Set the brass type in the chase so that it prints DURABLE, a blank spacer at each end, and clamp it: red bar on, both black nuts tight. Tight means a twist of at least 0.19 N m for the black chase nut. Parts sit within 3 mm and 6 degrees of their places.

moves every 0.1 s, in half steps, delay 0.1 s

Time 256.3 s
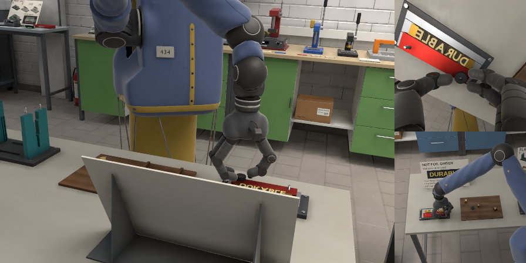C520 R531609470500600500407500464028t500474658i515524660m485524660e448456512

R501496503500394500500
R501498503498396499500
R503496504498402499500e523488516
R501498503500420500500e510500503
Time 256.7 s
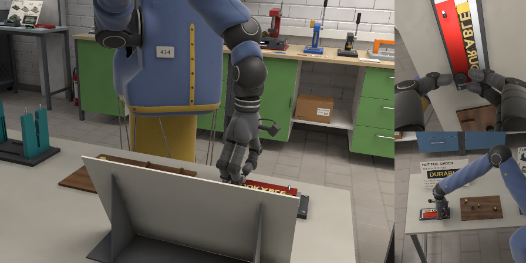C520 R531609470500600500459500409028t500474658i515524660m485524660e455451518

R500498500500458500500
hold
hold
R503496504
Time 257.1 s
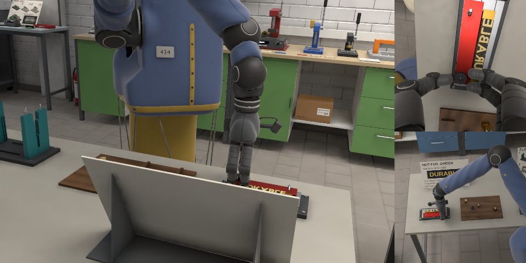C520 R531609469500600500477500403028t500474658i515524660m485524660e455451519

hold
Rt500503500i500497500m500497500
Rt500511500i500495500m500490500e495512488
Ri500495500m500494500e488518483
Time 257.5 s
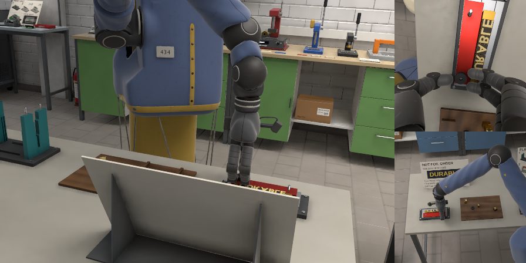C520 R531609470500600500476500403021t500478659i515522660m485521660e455451518

R501500503500502500500t500503500i500495500m500495500e487520480
R500500500500506500500t500496500i500495500m500499500e487520480
R500500500500538500500t500498499i500499499m500498499e470536465
R501500503500578500500t500502498i500499498m500497498e436572435
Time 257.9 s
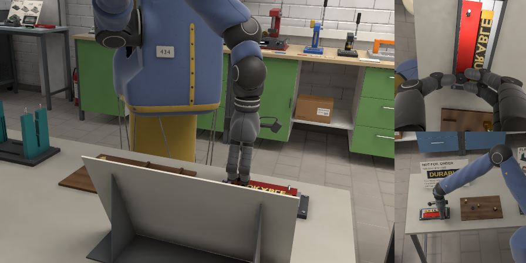C520 R531609470501600500464500407016t500479659i515517660m485517660e450455514

R499498502500598500500i500499499m500497499e435582432
R499498502502602501500t500504499i500498499m500495498
R500498504501604503500t500503499i500499500m500497499
R500500504499604502500
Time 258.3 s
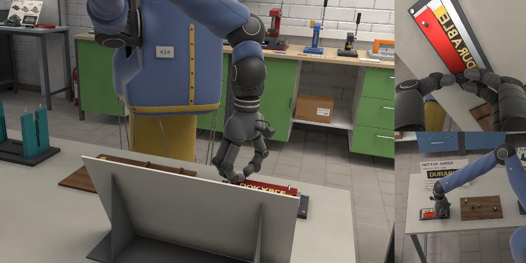C520 R531609469500600500410500456015t500479658i515517659m485517660e438468503

R500500504500604500500
R500500504500604500500t500503499i500498499m500496498e485542477
R500500504502604501500t500504499
R501500503502602501500i500498499
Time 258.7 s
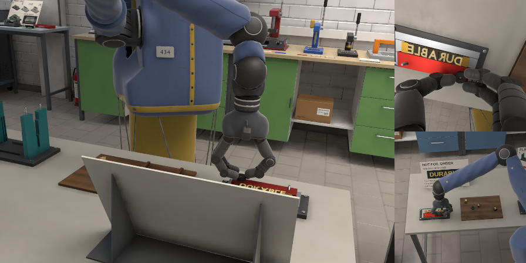C520 R531609470500600500405500532013t500480658i515516659m485515659e434476498

R499500502500600500500t500505498i500497499m500498499e489538481
R499500502500598500500m500497499
R500500504500598500500t500506498
R500500504502596501500i500496498e498526490
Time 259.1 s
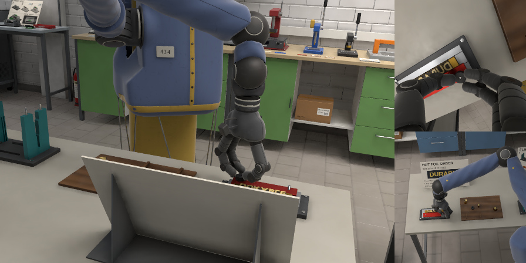C520 R531608470500600500452500588013t500480658i515516659m485515659e430484495

R500502504502590501500t500507497m500496498
R500502504500584500500e498524490
R500502504500588500500t500508497i500495498m500495498
R500502504502594501500t500508496
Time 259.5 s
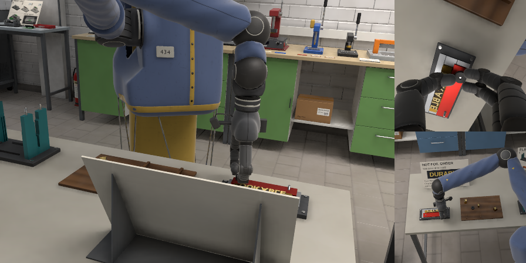C520 R531608470500600500518500598013t500480658i515516659m485515660e429488493

R500502504502598501500i500494497e497538487
R500502504500598500500t500509496m500494497
R500502504500598500500i500493497
R500502504500598500500t500509495e496534489
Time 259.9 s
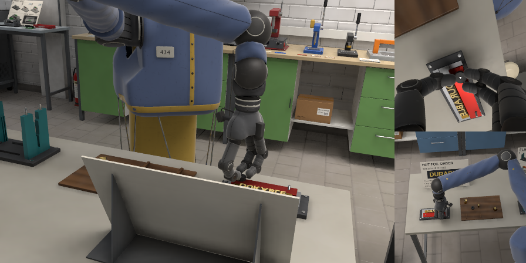C520 R531608469500600500580500560013t500480658i515516660m485515660e427495491

R500502504500596500500
R500502504501598498500
R501502503501598498500e495532491
R501502503502598501500
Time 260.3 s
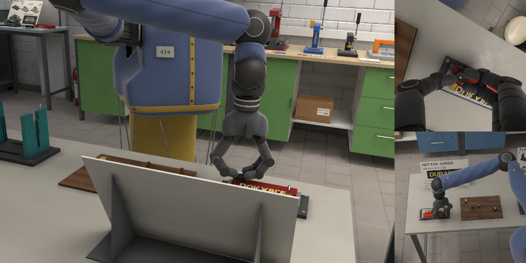C520 R531608469501600500600499491013t500481658i515516660m485515660e426501489

R503502504502598501500
R503502504500598500500t500508496i500494497e498524495
R501502503500592500500e504494502
R501502503500588500500e504492502
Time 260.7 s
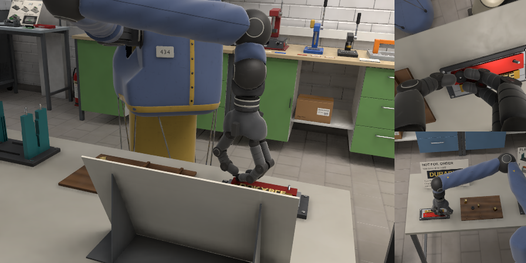C520 R531608470500600500569500427013t500481658i515516660m485515660e425503488

R502502501500564500500
R502502501500528500500
hold
hold
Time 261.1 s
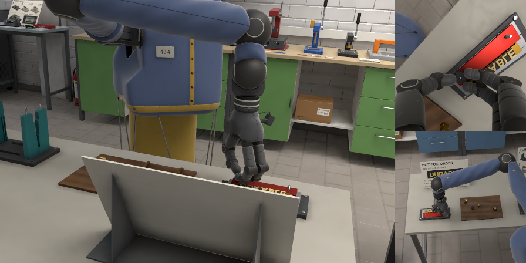C520 R531608470500600500544500410013t500480658i515516660m485515660e426504488

R502500501t500506497i500495498m500496498e504494502
R502500501500498500500t500502499i500499499m500499499e504484504
R502500501500496500500t500499500i500501500m500501500e506480505
R502500501500488500500t500498500i500503500m500503500e506480505
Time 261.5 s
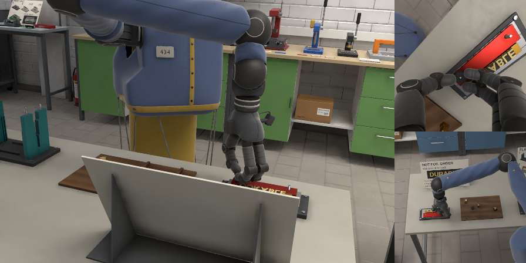C520 R531609470500600501545500411013t500480658i515516660m485515659e426500489

R503500504498454499500t500496500i500504500m500504500
R503498504498420499500t500495500i500505500m500506500e505476507
R503496504500404500500t500496500i500504500m500505500
R503496504500400500500t500499500e511470510
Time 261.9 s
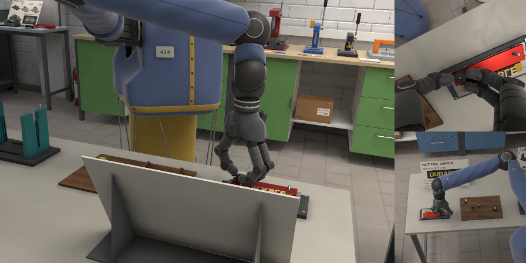C520 R531609470500600501583500444024t500475658i515521660m485521660e427495491

R503498504500400500500
R501496503500400500500m500501500
R501498503498400499500i500501500e513472511
R501496503498402499500
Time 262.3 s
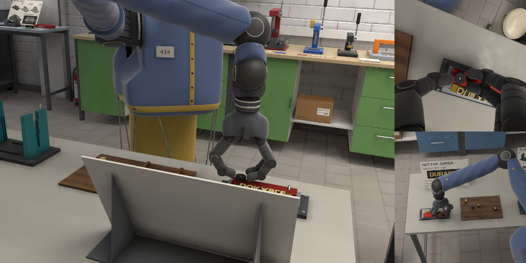C520 R531609470500600501599500516025t500475658i515523660m485523660e429488493

R502496505499408502500
R501496503499416502500e509492504
R502498501500414500500
R499498502500408500500
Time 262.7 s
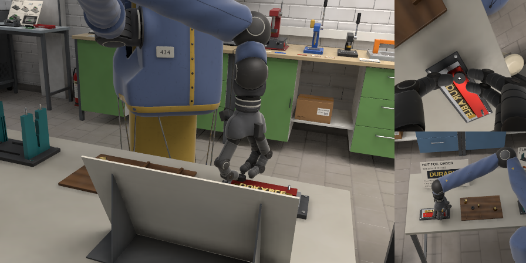C520 R531609470500600501567500575025t500475658i515523660m485523660e431483495

R501498503498428499500e512480508
R503502504498466499500
R503504504
hold
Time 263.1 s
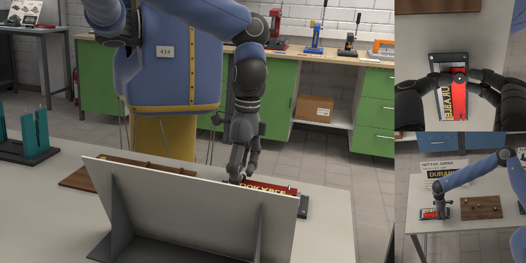C520 R531610470500600500539500592025t500475658i515523660m485523660e433480496

hold
R501498503
Rt500501500i500499500
Rt500505500i500495500m500496500
R501498503500502500500
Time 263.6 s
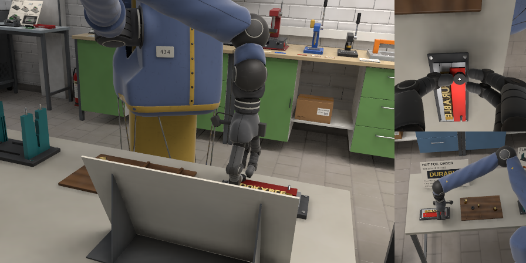C520 R531610470500600500539500592023t500476658i515522660m485522660e432480496

Rt500499500i500495500m500496500
Rt500498500i500495500m500496500
Ri500495500m500496500
Ri500495500m500496500
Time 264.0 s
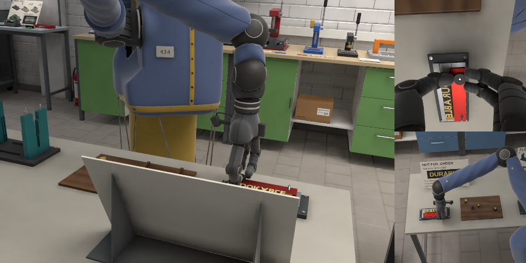C520 R531610470500600500540500592018t500476658i515515660m485517660e432481496

Ri500495500m500496500
Ri500499500m500496500
R502498501500524500500i500501500m500499500
R502498501500558500500t500507498i500496498m500497498
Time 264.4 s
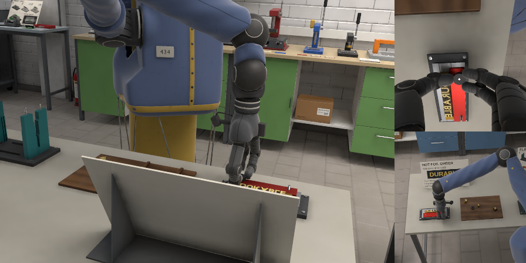C520 R531610470500600500546500589016t500475659i515513660m485514660e432481496

R500498500500580500500t500512495i500492496m500493496e493530488
R500498500500586500500t500515493i500489494m500490494
R501498503500588500500i500488494m500489494
R501498503500588500500t500511494i500489494m500490494e493534488
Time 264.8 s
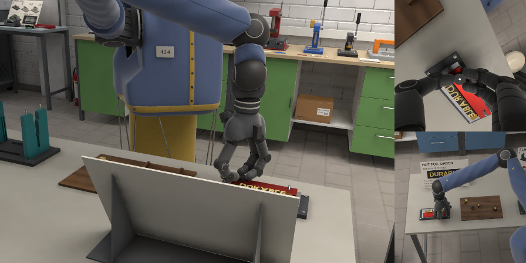C520 R531610470500600500589500545014t500478658i515514661m485515661e429488493

R501498503502588501500t500509496i500490495m500490495
R502498501502588501500i500491495
R500498500500566500500t500510496i500491495m500488494e497522492
R501500498500532500500t500512494m500486492
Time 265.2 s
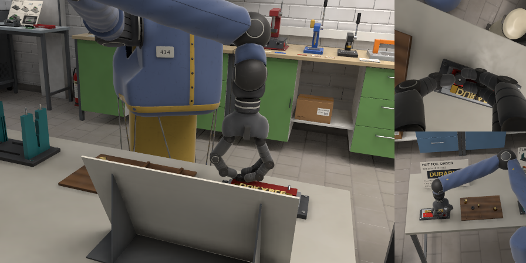C520 R531609470500600501599500487012t500479658i515510659m485517661e428493491

Rm500485491
hold
Rm500486492
R499498497500498500500t500505497i500497498m500493496
R499494497t500499500i500501500m500500501e506486505
R499492497500496500500t500498500i500502500m500502500e508484506
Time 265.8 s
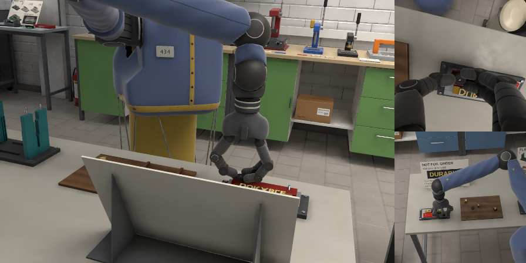C520 R531610470500600501599500484012t500479658i515509659m485517661e428492492

Rt500497500i500503500m500503500e503492504
R501494498500470500500t500496500i500504499m500504499
R501494498497430501500t500496500i500512500m500505499
R501494498497406501500t500499500i500514500e514470512
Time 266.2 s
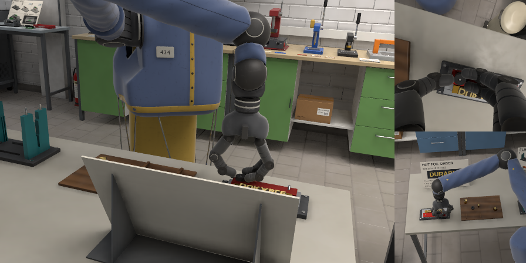C520 R531609470500600501600500500019t500475658i515513659m485520661e429489493

R501496503500398500500t500501501i500512501
R502496505500398500500i500504501e515468514
R501496503500398500500i500499501
R501496503500402500500e517468515
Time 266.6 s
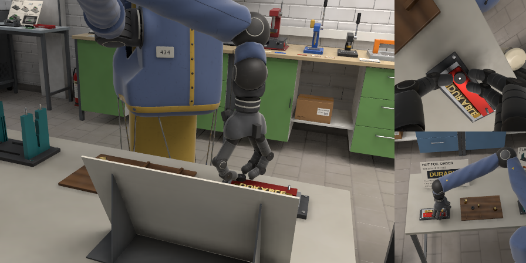C520 R531609470500600500572500569027t500475659i515525660m485524661e432481496

R501500503500430500500i500498500
R501504503498470499500
R501504503498494499500
hold
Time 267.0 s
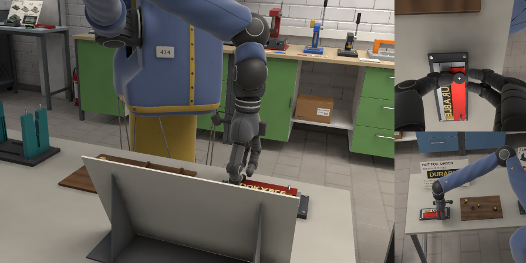C520 R531610470500600500538500592026t500475659i515523660m485524661e434478497

R501498503
hold
Rt500501500i500498500m500498500
Rt500505500i500495500m500494500
Rt500501500i500495500
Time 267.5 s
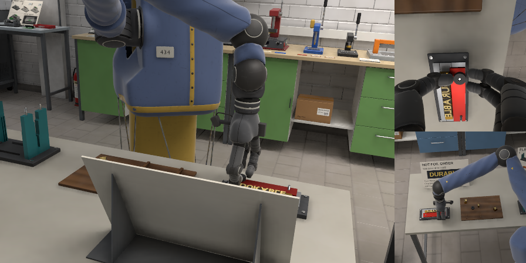C520 R531610470500600500539500592023t500476659i515521660m485521661e433478497

Rt500499500i500495500m500494500
Ri500495500m500494500
Ri500495500m500494500
Ri500495500m500494500
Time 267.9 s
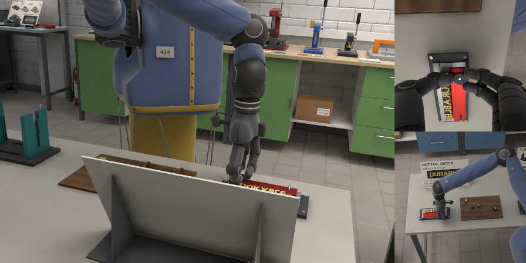C520 R531610470500600500539500592017t500475659i515515660m485515661e434478497

R501498503500502500500i500495500m500499499
R502498501500528500500t500505498i500498498m500497497
R500498500500562500500t500510495i500495496m500493495
R502498501500582500500t500515493i500492495m500488494e492532485
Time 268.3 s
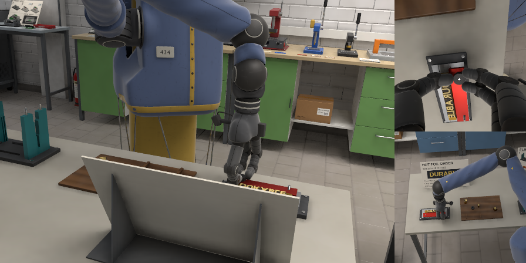C520 R531610470500600500558500581015t500477658i515513660m485515661e432481496

R502498501500588500500i500491495m500486493
R503498499500590500500m500483492
R503498499502588501500e495536487
R505498498500590500500t500512495m500482490
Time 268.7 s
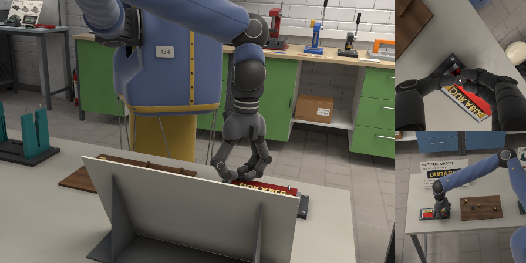C520 R531610470500600501596500529011t500480657i515510659m485516662e430487493

R504498497500588500500e495532488
R504498497500564500500
R502498496500528500500
R502498496i500497498
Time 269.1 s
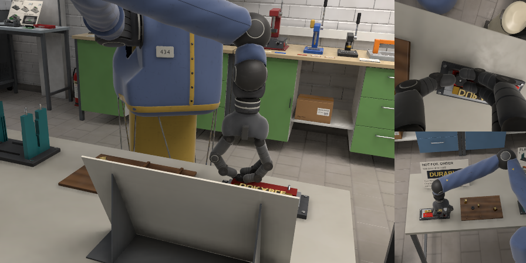C520 R531610471499600500599501486010t500479658i515507658m485516662e429491492

hold
Rt500511495i500498499m500484491
R502488496t500505498i500499499m500492496
R502474496t500499500i500501500m500499500
R502458496t500498500i500502500m500501500e496468512
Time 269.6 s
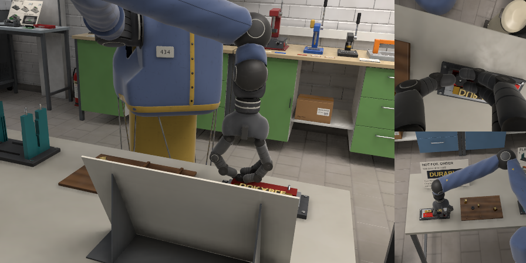C520 R531609471499600501599501486010t500479658i515507658m485517663e429490492

R500442496t500497500i500503500m500502499e503442521
R487456505500476500500t500493500i500512500m500508499e492444521
R467478508500442500500t500488500i500519501m500513498e475462514
R447492507500422500500t500493500i500517501e452482507
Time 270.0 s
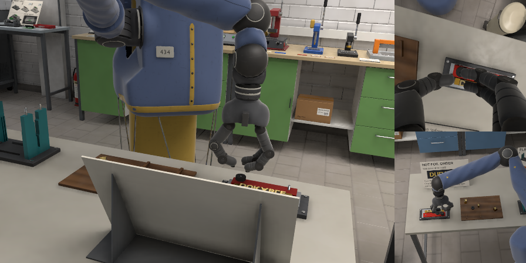C520 R529600470500600500600500498022t500474658i515515658m485521662e426479496

R434496508500416500500t500497501i500511501m500506499e439488506
R422498508500416500500e433482509
R417498510500416500500e430476515
R412498512499416502500e429476516
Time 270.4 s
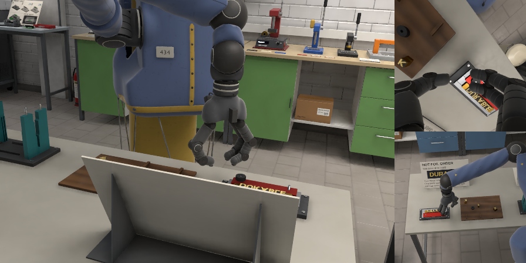C520 R513600471500600500582500558038t500468659i515529660m485530660e412474499

R410502511499418502500e429478518
R410504511499418502500e428480520
R410506511502416501500e431484522
R417506510501416503500e436484522
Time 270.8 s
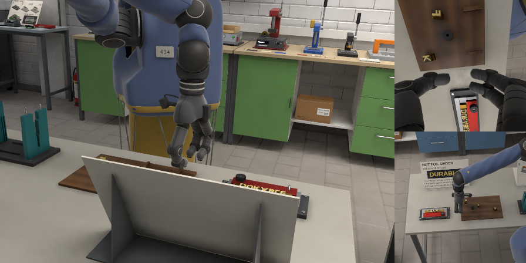C520 R493601473500600500532500595039t500469659i515529660m485530660e396469504

R424508509499416502500e445486522
R436508508499418502500e448500515
R447508507500418500500e439530501
R466506506500442500500e453540492
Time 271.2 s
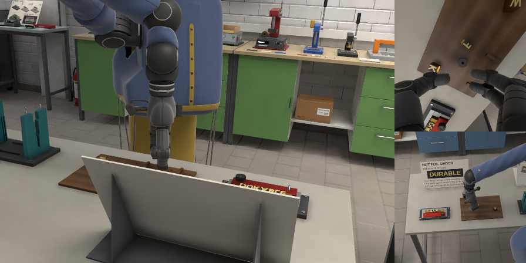C520 R477603475500600500470500595039t500469659i515529660m485530660e382469507

R485502504499476502500e479524492
R501496503499496502500
hold
hold
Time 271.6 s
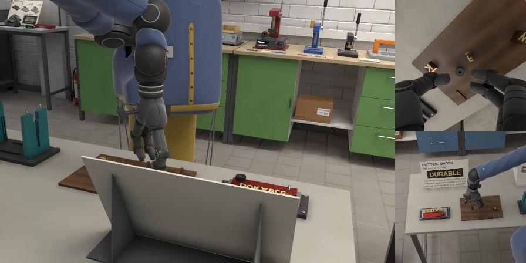C520 R474604475500600500453500588039t500469659i515529660m485530660e380471507

hold
hold
R500498500
hold
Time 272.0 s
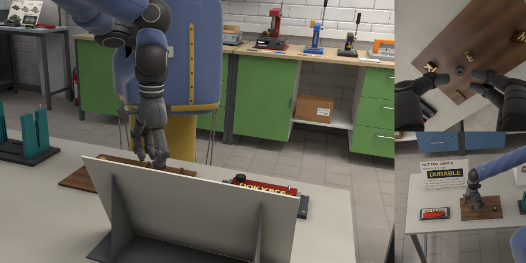C520 R474604475500600500453500588039t500469659i515529660m485530660e380471507

R501496503
hold
hold
R503510504e495530488
R505522503e491552478
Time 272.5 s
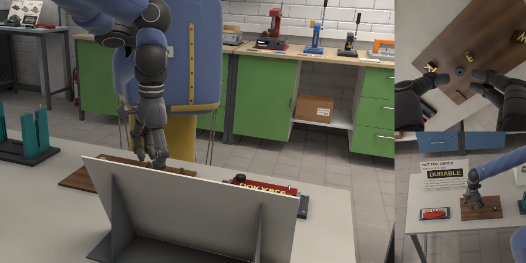C520 R474605475500600500453500588039t500469659i515529660m485530660e379473506

R505532503e495548478
R504534502
R503530504
R502524505
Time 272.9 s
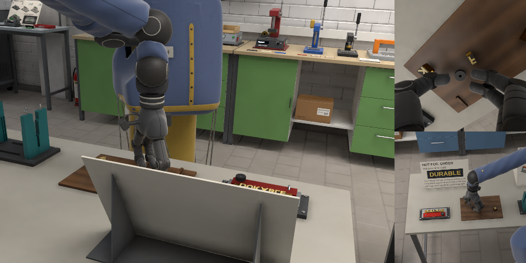C520 R475613475500600500453500588039t500469659i515529660m485530660e379481502

R501514503
R501508503
hold
R501500503
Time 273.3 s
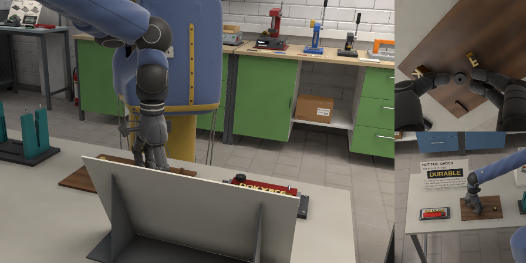C520 R475615475500600500453500588038t500469659i515529660m485530660e379482502

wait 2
Rt500506500i500496501m500495500
Rt500514500i500489501m500488500
Ri500488501m500488500
Rt500509500i500488500m500489500
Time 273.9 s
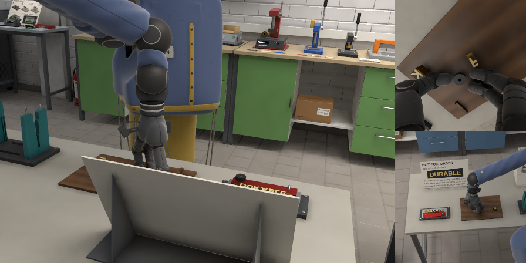C520 R475615475500600500453500588022t500478659i515523661m485522661e379482502

Rt500505499i500494499m500494499
Rt500495499i500499499m500499499
Rt500498497i500497497m500498498
Rt500503495i500495496m500496497
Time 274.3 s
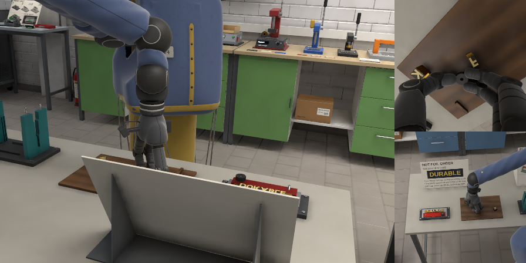C520 R475615475500600500453500588016t500479659i515518661m485517660e379482502

hold
R503494504t500507497i500494498m500495498
R503492504t500506499i500494499
R501488503m500495499
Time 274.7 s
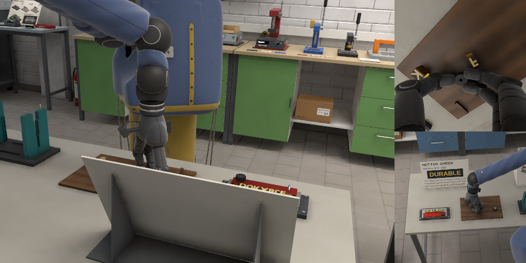C520 R475615475500600500453500588013t500480656i515516659m485515659e379482502

R501484503t500506498i500494498m500494498
R501478503t500507497i500493497m500494498
R501472503
R502466501
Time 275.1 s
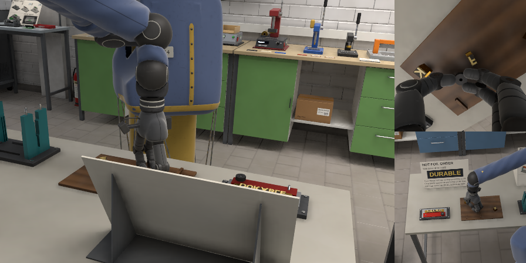C520 R475612475500600500453500588012t500480658i515515660m485515660e378480503

R506464501500494500500
R530472497500462500500e533478501
R560482492499430502500e566474493
R587488487499416502500e589476486
